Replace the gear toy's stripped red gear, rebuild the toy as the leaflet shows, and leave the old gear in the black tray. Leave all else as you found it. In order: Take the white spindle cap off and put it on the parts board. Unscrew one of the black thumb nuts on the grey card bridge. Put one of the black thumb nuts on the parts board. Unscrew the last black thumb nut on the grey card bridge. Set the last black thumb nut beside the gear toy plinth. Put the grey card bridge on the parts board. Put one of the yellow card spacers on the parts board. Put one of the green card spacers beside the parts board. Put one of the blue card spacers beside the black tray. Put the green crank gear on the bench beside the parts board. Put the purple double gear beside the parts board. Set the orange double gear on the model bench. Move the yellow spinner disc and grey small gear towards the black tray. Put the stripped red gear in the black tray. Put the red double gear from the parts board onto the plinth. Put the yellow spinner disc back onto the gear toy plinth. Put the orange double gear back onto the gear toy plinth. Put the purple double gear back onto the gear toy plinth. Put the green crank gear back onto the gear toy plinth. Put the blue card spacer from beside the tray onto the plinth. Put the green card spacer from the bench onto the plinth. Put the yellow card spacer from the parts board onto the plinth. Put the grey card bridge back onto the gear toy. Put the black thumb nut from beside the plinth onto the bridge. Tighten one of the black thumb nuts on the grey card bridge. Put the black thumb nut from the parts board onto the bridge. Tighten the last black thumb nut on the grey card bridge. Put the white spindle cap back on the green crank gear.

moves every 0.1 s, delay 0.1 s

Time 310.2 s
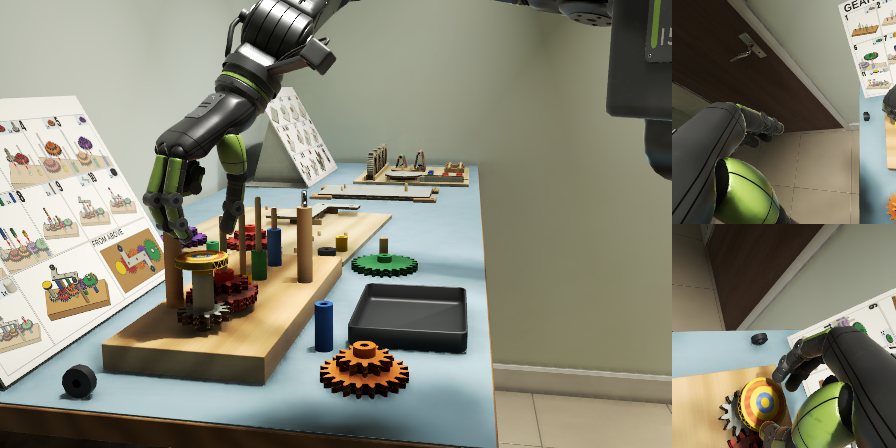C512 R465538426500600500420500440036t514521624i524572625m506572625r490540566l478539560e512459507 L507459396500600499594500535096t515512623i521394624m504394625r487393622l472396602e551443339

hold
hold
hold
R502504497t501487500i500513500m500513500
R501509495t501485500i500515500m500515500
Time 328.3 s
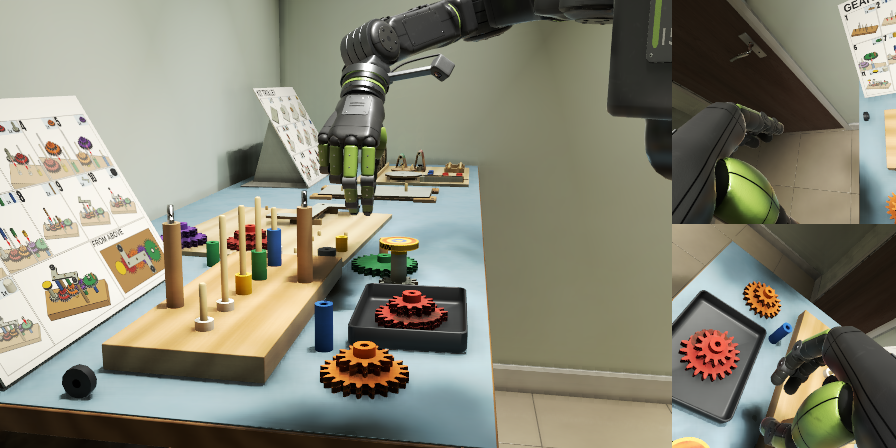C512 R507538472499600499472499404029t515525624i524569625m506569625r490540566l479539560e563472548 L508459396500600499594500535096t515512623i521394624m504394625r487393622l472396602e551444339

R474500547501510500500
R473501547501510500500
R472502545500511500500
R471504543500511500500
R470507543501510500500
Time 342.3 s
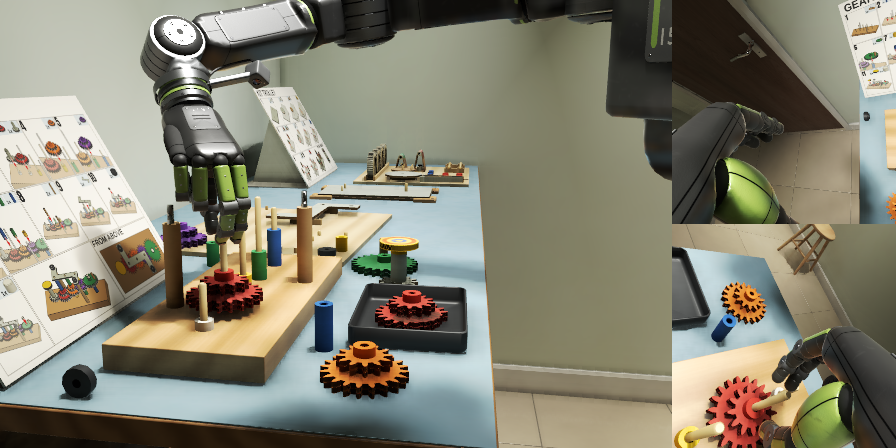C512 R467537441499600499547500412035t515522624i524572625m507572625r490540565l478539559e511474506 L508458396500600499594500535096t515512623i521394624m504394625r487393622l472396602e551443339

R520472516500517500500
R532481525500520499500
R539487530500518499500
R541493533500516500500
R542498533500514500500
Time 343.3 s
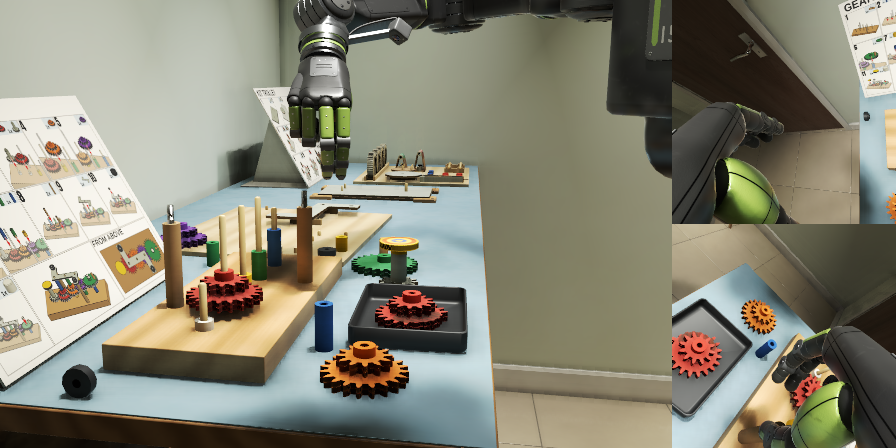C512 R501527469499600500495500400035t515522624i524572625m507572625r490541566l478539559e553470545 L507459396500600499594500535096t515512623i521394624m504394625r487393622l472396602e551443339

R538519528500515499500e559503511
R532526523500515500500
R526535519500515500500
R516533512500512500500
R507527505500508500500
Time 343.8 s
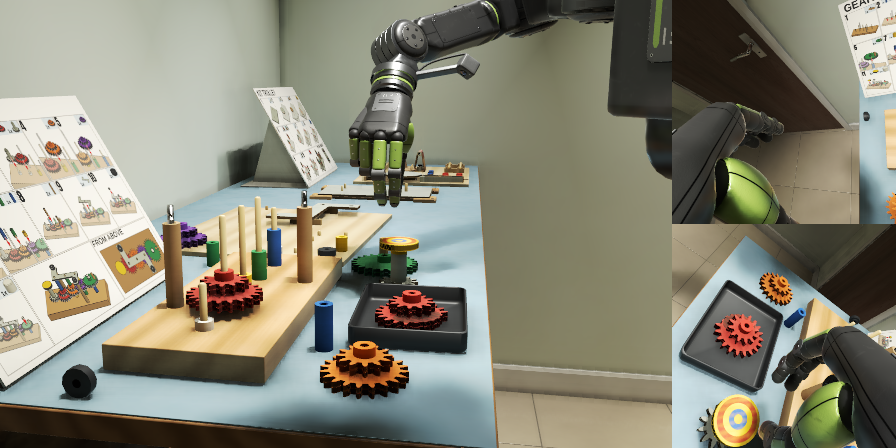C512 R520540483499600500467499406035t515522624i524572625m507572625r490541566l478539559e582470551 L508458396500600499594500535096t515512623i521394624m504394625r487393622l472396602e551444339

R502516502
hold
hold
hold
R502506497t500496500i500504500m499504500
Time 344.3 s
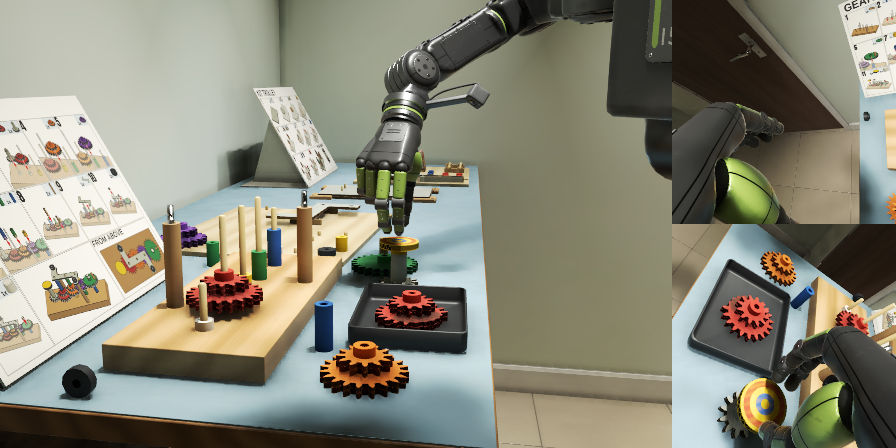C512 R521548485500600500460499408035t515522624i524572625m507572625r490541566l478539559e583469551 L507459396500600499594500535096t515512623i521394624m504394625r487393622l472396602e551444339

R502513495t500485500i500516500m499515500
R502514496
R502511498
R502506499
hold
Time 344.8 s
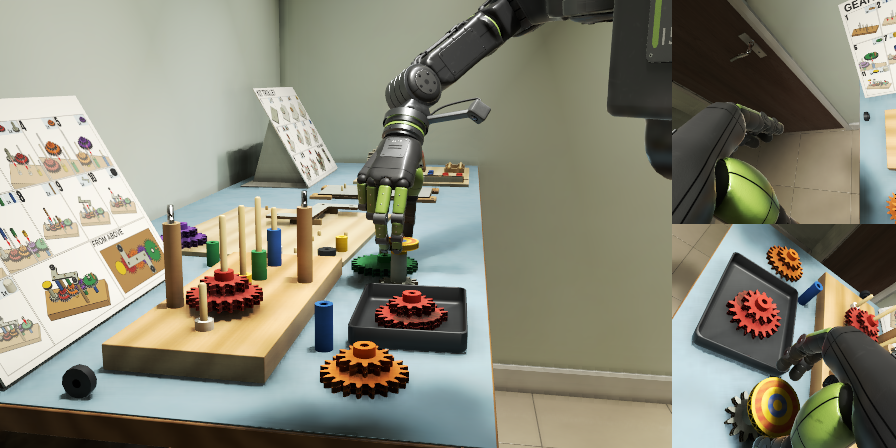C512 R522554484500600500460499408064t515508624i524587626m506586625r490541566l478539559e578469551 L507459396500600499594500535096t515512623i521394624m504394625r487393622l472396602e551444339

hold
hold
Rt500507500i500494500m500494500
Rt500512500i500488500m500489500
Rt500502500i500497500m500497500
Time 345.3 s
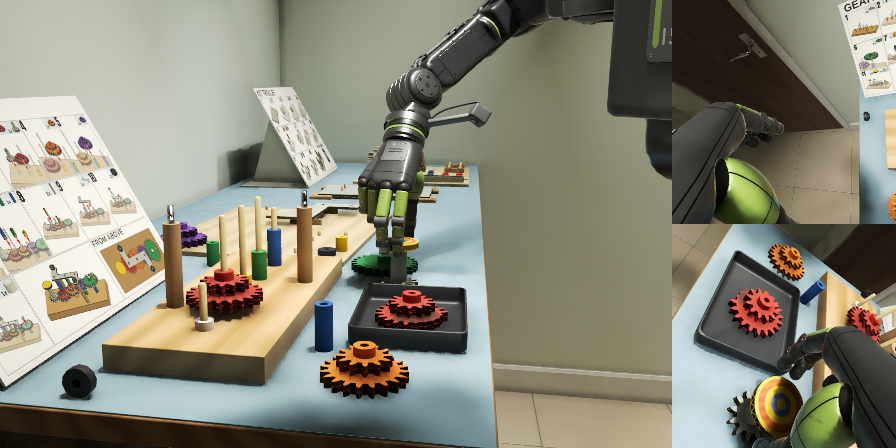C512 R522555484499600500461499408058t515510624i524584626m506583625r490541566l478539559e578469551 L508458396500600499594500535096t515512623i521394624m504394625r487393622l472396602e551444339

R501499499t500506500i500499500m500498500r500500499l501500500
Rt501512499i500497500m500496499r500500497l501500498
Rt501519497i499492499m500492498
Rm500491498r500500497l501500497
Rt501516497i499491499m500489498r500500497
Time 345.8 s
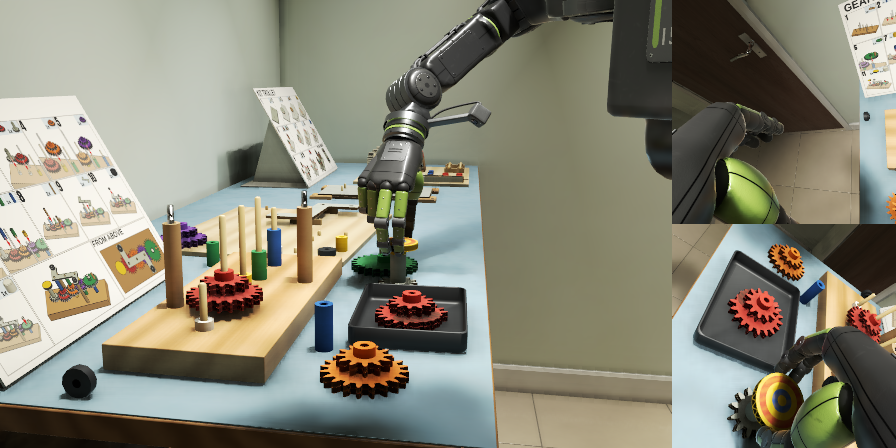C512 R522555484499600500461499408048t515517624i524580626m506580625r490541564l479540558e578469551 L508458396500600499594500535096t515512623i521394624m504394625r487393622l472396602e551444339

R501499499500501500500r500500497l500500498
Rr500500497l500500498
R501497499t500517497r500500497l500500498
R501491500e506503500
R500482500m500491498r500501497l500501498e511503501
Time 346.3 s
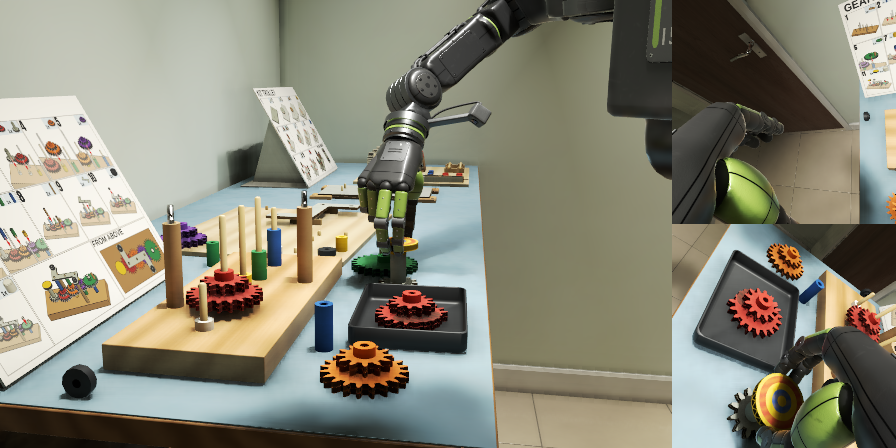C512 R522554484500600500460499408047t515517624i523579625m506579625r490540559l479540554e579469551 L507459396500600499594500535096t515512623i521394624m504394625r487393622l472396602e551444339

R498472497500502500500e513500500
R495463494500505500500e510499501
R489458487500507500500r499501499l500501499
R484457480500507500500
R480461475500507500500
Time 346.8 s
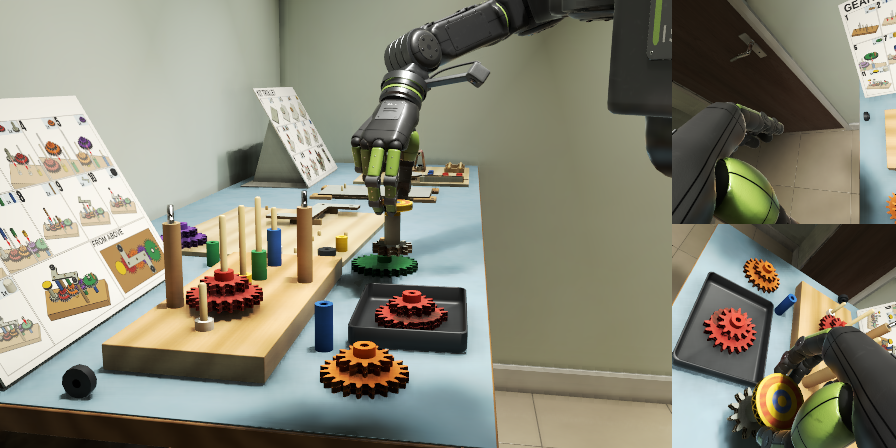C512 R519538481499600499454499411047t515517624i524579625m506579625r490541557l478541552e583469551 L508458396500600499594500535096t515512623i521394624m504394625r487393622l472396602e551444339

R477465472500507500500r500502499
R474469469500507500500
R472472468500507500500
R471474466500506500500
R470476463500506500500
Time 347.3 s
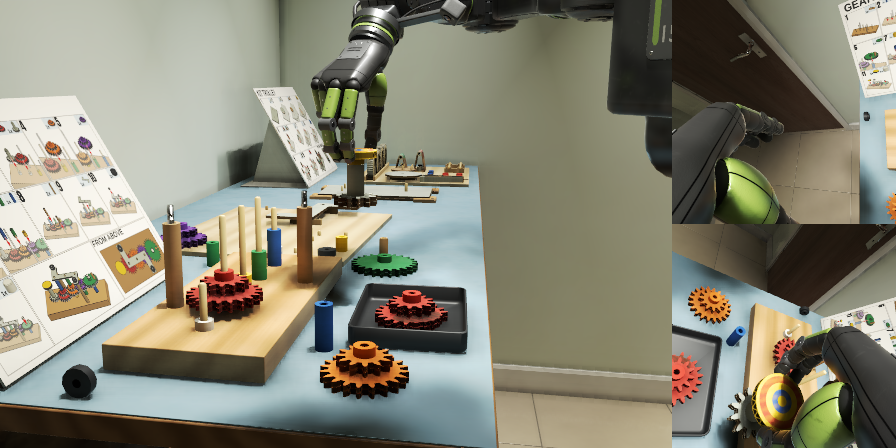C512 R503519464500600500442500419047t515517624i524579625m506579625r490543556l478541551e556469546 L507459396500600499594500535096t515512623i521394624m504394625r487393622l472396602e551444339

R468480461500507500500
R467484461500507501500
R467489461500506501500
R467493462500507501500
R466499463500507501500e463495464
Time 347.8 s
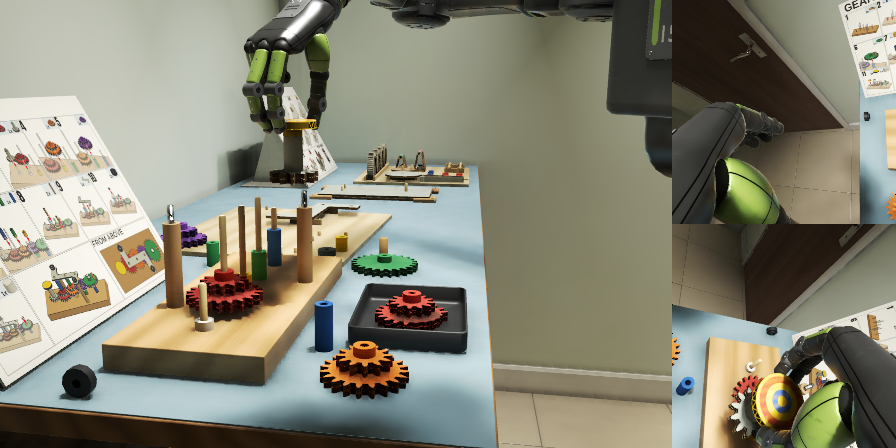C512 R486511446500600500433500426047t515517624i524579625m506579625r490543556l478541551e533468534 L507459396500600499594500535096t515512623i521394624m504394625r487393622l472396602e551444339

R466506463500508500500
R469515467500508501500
R475526473500508501500
R483536481500508501500
R490539488500507501500
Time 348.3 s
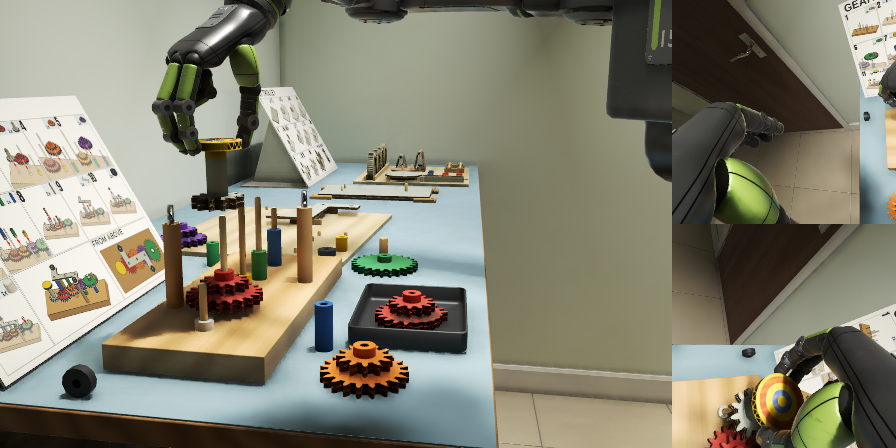C512 R468517427500600500423501436047t515517624i524579625m506579625r490543556l478541551e515468514 L508458396500600499594500535096t515512623i521394624m504394625r487393622l472396602e551444340

R497534495500505501500
R501526500
R502514501
hold
R501499500
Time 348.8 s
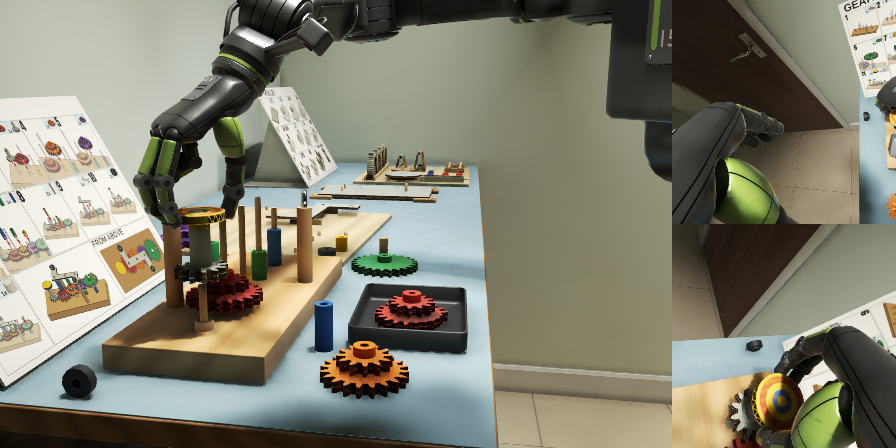C512 R464533424500600500418500442047t515517624i524579625m506579625r490543556l478541551e513475510 L508458396500600499594500535096t515512623i521394624m504394625r487393622l472396602e551444340

hold
R501499500500501500500
R501500501
R502502502500502500500
R502504501
R502504500
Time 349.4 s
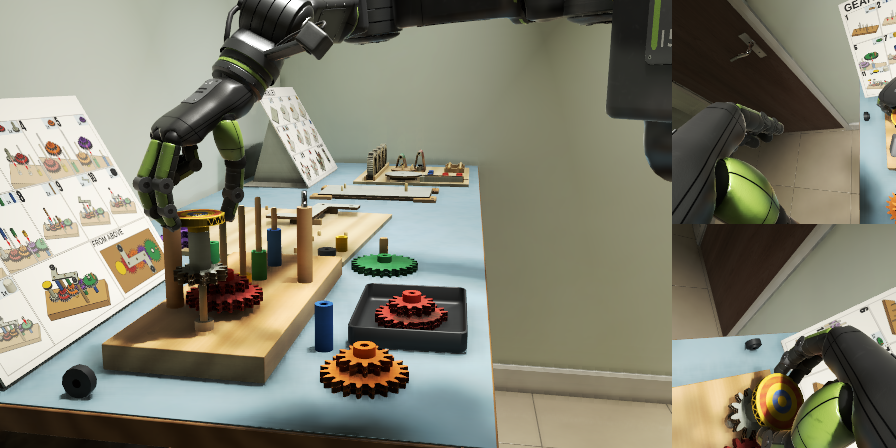C512 R464534425500600500417500444047t515517624i524579625m506579625r490543556l478541551e513475510 L507459396500600499594500535096t515512623i521394624m504394625r487393622l472396602e551444340

R501504499e499499498
R501504499
R501504499
R502505500
R502504499
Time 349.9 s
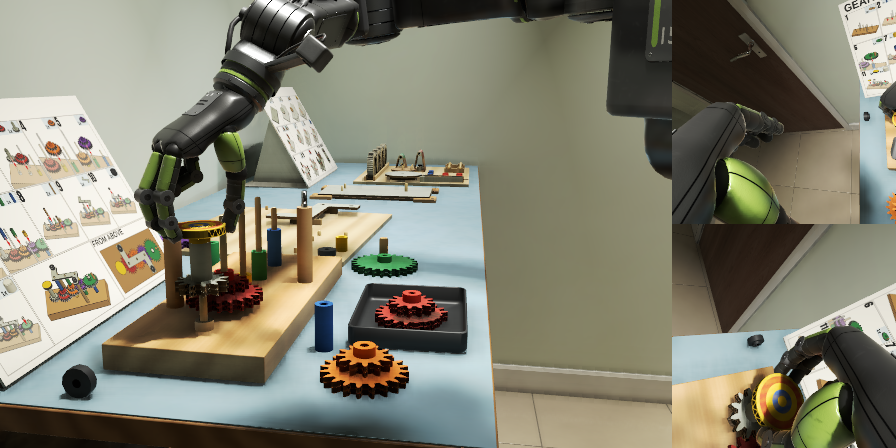C512 R464537425500600500417500444047t515517624i524579625m506579625r490543556l478541551e513476510 L507459396500600499594500535096t515512623i521394624m504394625r487393622l472396602e551444339

R502504499
R502505499
R502505499
R501505499
R501504500
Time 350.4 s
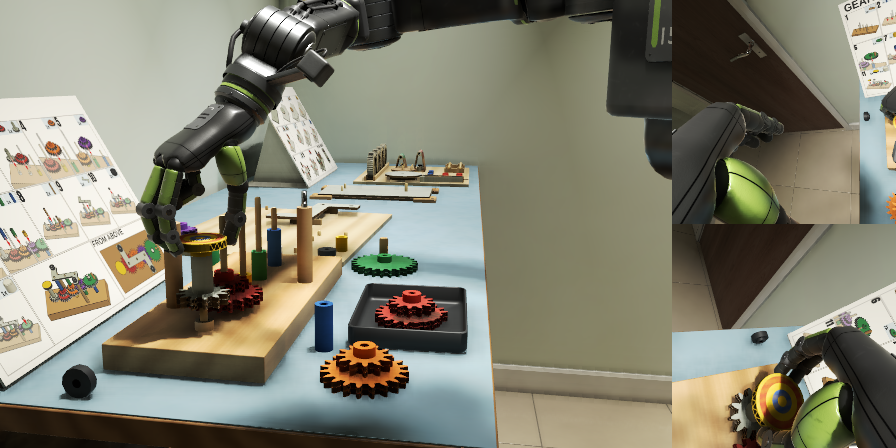C512 R465541425500600500417500444047t515517624i524579625m506579625r490543556l478541551e513478509 L508458396500600499594500535096t515512623i521394624m504394625r487393622l472396602e551444339

R502504500
R501504501
R501504500
R501504499
R501504498
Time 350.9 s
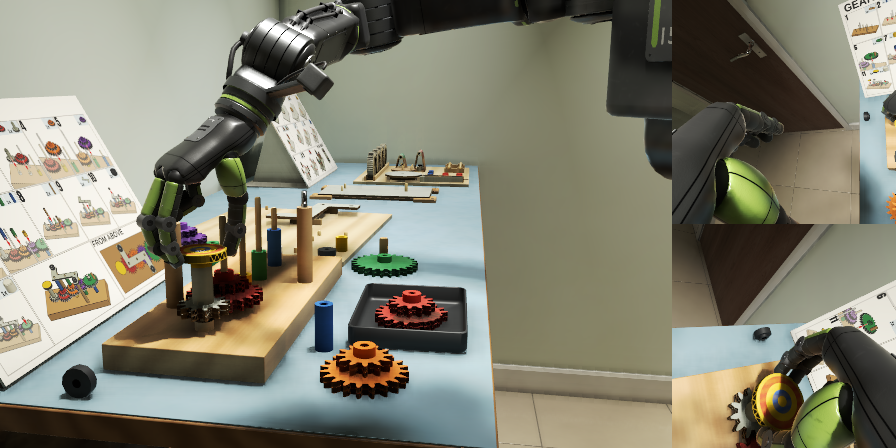C512 R464543425500600500417500444047t515517624i524579625m506579625r490543556l478541551e513479509 L508458396500600499594500535096t515512623i521394624m504394625r487393622l472396602e551444339

R501504498
hold
hold
hold
Rt500513498i500494499m500493499
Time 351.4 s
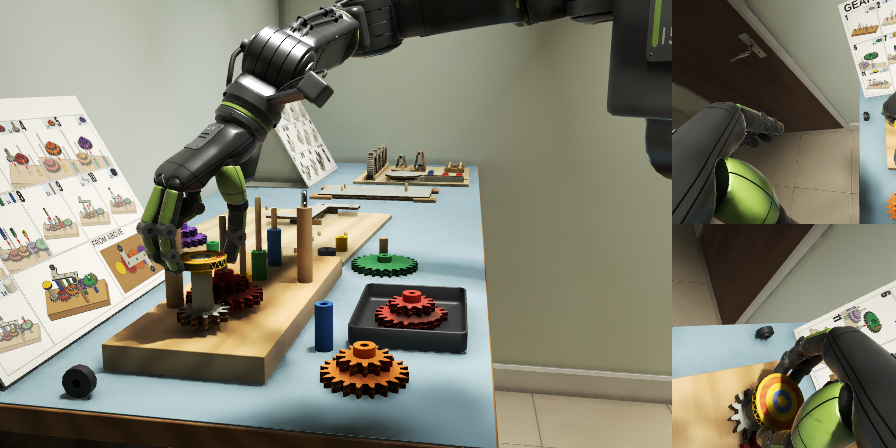C512 R464545425500600500417500444047t515517624i523579625m506579625r490543556l478541551e513480509 L508458396500600499594500535096t515512623i521394624m504394625r487393622l472396602e551444339

Rt500504500i500498500m500498500
Rt500499500i500501500m500501500
Rt500497500i500504500m500503500
Rt500496500i500506500m500505500
Rt500491500i500508500m500508500r500498504l500499502
Rt500493500i500505500m500505500r500499503l501498505
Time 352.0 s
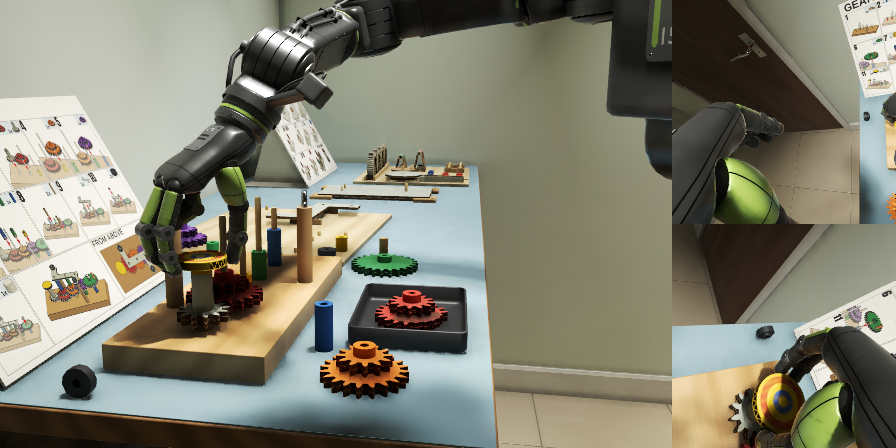C512 R464545425500600500417500444057t515512624i524584625m506583625r490543556l478541551e513480509 L507459396500600499594500535096t515512623i521394624m504394625r487393622l472396602e551444339

Rr500498506l500499503
Rr500499504l500500502
Rr500500504l500500502
R501497500r500500502
R501491500r500500502
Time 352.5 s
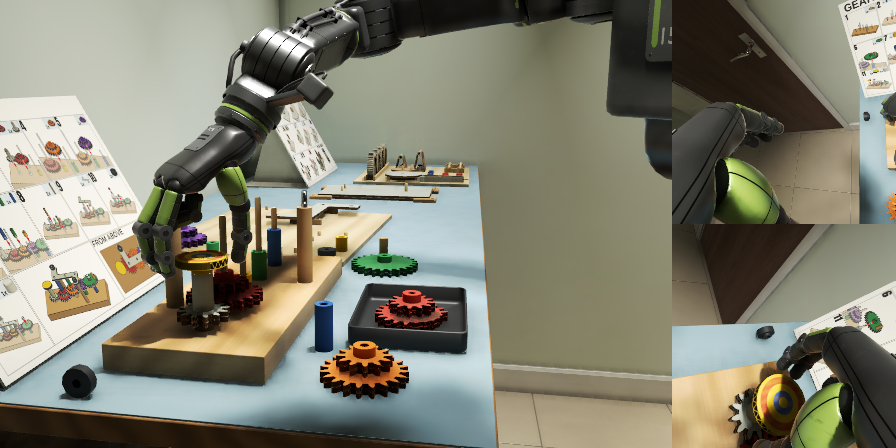C512 R464545425500600500417500444066t515506624i524587625m506587625r490541563l478540556e513480509 L508458396500600499594500535096t515512623i521394624m504394625r487393622l472396602e551444339

R503484499r500500502l500500502
R512480495500504500500r500500502
R523480492500507500500r500499501
R536488487500508500500r500499501l501500501e497498495
R545498483500508500500e494501487
